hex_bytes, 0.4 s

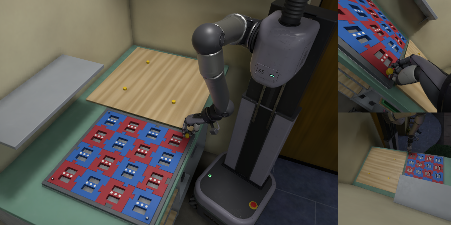R 85 804 719, -14 99 -7, -91 -10 40, 0, tips 11 36 103, 23 55 108, 6 38 103, -8 36 46. Base. Camera 1655, 0 69 73, 100 0 0

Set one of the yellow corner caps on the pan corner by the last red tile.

7F37F282C800800800FFF7F985E7C17F77CA7E87F67DE7E4800800800800800800
